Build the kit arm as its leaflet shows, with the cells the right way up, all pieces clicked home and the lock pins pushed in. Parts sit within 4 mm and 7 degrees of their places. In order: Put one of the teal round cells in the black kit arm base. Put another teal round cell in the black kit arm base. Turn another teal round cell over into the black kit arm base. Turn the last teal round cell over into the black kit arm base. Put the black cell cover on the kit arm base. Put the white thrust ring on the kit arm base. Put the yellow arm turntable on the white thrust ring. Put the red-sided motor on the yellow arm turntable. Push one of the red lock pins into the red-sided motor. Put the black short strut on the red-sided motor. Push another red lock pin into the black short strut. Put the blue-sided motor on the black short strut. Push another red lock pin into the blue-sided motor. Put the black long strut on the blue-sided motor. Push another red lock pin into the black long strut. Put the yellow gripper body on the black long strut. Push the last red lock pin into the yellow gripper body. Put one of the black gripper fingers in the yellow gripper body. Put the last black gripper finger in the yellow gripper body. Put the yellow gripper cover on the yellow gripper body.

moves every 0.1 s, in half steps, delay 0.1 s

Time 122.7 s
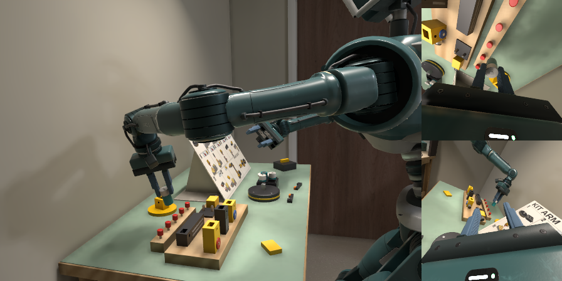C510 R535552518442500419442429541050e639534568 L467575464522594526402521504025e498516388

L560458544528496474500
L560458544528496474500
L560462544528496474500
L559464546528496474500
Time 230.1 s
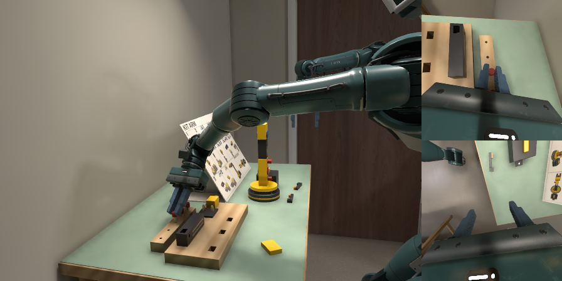C510 R588550554500600500405500531074e662486564 L470588455462572441416501555014e521515428

L514456503506494501500
L527464505512490504500
Re500502500 L544474508518484505500e491464475
L557484512523478508500
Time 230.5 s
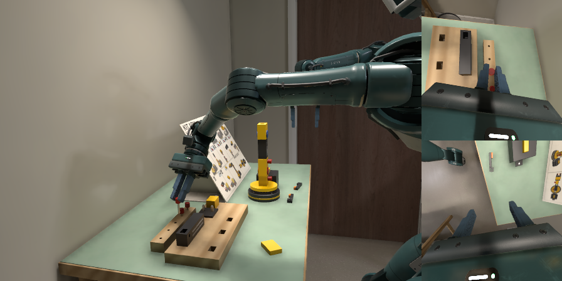C510 R588550554500600500405500531074e662486564 L475579456464575444413495550014e519508423

L563488514527476510500
L565490514529474509500
L565490514529474509500
L565490514528474508500
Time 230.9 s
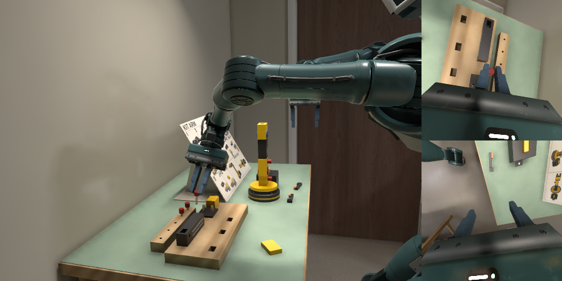C510 R588550553500600500405500531074e662486564 L488576459467583454407480531014e517502416

L565488514527476510500
L565488514528476511500e497484480
L564490516529476509500
L562488515528476508500
